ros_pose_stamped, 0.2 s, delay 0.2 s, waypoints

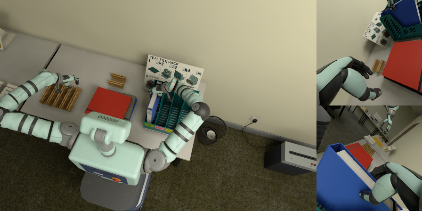R 479 -99 298, 0 7 -100, 0 100 7, 26, tips 14 22 104, 18 61 105, 3 61 104. L 367 396 363, 0 -1 -100, -86 50 0, 35, tips 13 -15 104, 17 -63 105, 3 -63 105. Base. Camera -163 -236 1523, 43 7 -90, 27 -96 5
right_pose: {position: {x: 0.4790, y: -0.0987, z: 0.2982}, orientation: {x: -0.002, y: -0.999, z: -0.035, w: 0.002}}
right_gripper: {position: 0.0257}
right_thumb: {thumb_x: 0.0136, thumb_y: 0.0225, thumb_z: 0.1035}
right_index: {index_x: 0.0181, index_y: 0.0607, index_z: 0.1049}
right_middle: {middle_x: 0.0030, middle_y: 0.0610, middle_z: 0.1044}
left_pose: {position: {x: 0.3673, y: 0.3959, z: 0.3633}, orientation: {x: 0.499, y: -0.867, z: 0.003, w: 0.001}}
left_gripper: {position: 0.0351}
left_thumb: {thumb_x: 0.0128, thumb_y: -0.0154, thumb_z: 0.1040}
left_index: {index_x: 0.0173, index_y: -0.0632, index_z: 0.1050}
left_middle: {middle_x: 0.0028, middle_y: -0.0631, middle_z: 0.1047}
base: {forward: 0.0000, left: 0.0000, turn_left: 0.000}

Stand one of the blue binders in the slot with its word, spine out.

right_pose: {position: {x: 0.4775, y: -0.0987, z: 0.2834}, orientation: {x: -0.002, y: -0.999, z: -0.036, w: 0.002}}
right_gripper: {position: 0.0118}
right_thumb: {thumb_x: 0.0160, thumb_y: 0.0544, thumb_z: 0.0886}
right_index: {index_x: 0.0171, index_y: 0.0381, index_z: 0.0972}
right_middle: {middle_x: 0.0038, middle_y: 0.0496, middle_z: 0.1006}
left_pose: {position: {x: 0.3673, y: 0.3965, z: 0.3631}, orientation: {x: 0.504, y: -0.864, z: 0.003, w: -0.001}}
left_gripper: {position: 0.0353}
left_thumb: {thumb_x: 0.0129, thumb_y: -0.0155, thumb_z: 0.1041}
left_middle: {middle_x: 0.0033, middle_y: -0.0635, middle_z: 0.1046}
base: {forward: 0.0001, left: 0.0004, turn_left: 0.000}
